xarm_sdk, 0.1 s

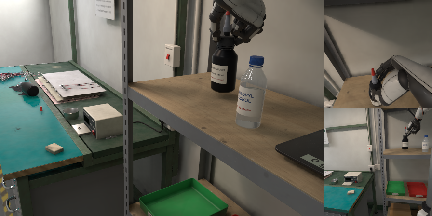R 352 687 516, -22 58 -78, 93 38 1, 36, tips 20 37 176, 34 94 178, 9 95 177, -14 58 81, -31 58 73. Camera 368 -183 625, -20 91 -36, 97 23 3
arm.set_servo_cartesian([352.0, 687.5, 516.3, 178.9, -38.5, 112.8])
arm.set_gripper_position(224)
arm.move_thumb(20.0, 37.2, 176.3)
arm.move_index(33.9, 94.1, 178.2)
arm.move_middle(8.9, 94.8, 177.4)
arm.move_ring(-14.0, 58.1, 81.3)
arm.move_little(-30.6, 58.2, 73.3)

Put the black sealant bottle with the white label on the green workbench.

arm.set_servo_cartesian([314.0, 653.0, 518.3, 179.6, -38.2, 119.1])
arm.set_gripper_position(131)
arm.move_thumb(24.6, 63.2, 169.2)
arm.move_index(31.7, 79.4, 174.2)
arm.move_middle(8.6, 83.6, 173.5)
arm.move_ring(-14.5, 59.5, 80.2)
arm.move_little(-30.2, 58.5, 72.3)
